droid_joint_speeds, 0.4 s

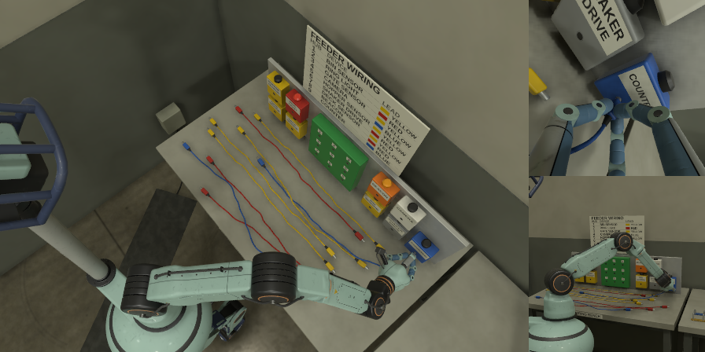R joints 53 55 80 -70 -44 106, 548 -518 71, 88 -15 -45, 8 -89 45, 6, tips 0 -14 145, 3 2 140, -12 7 145. Torso joints 280. Base. Camera 96 -373 1343, 28 28 -92, 63 -78 -5

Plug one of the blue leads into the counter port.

[-0.02, 0.04, -0.08, -0.02, 0.03, 0.05, 1.00, 0.000, 0.000, 0.000, 0.000, 0.000, 0.000, 0.000, 0.000, 0.000, 0.000, 0.000, 0.000, 0.000]
